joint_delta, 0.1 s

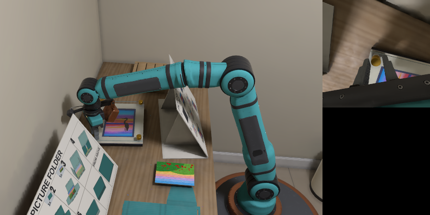R joints -46 17 90 0 73 147, 590 543 55, 0 0 -100, 98 -19 0, 29. Base. Camera -342 1015 1001, 59 -53 -61, -65 -76 4

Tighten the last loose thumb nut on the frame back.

R499501499499501144507 B500500500
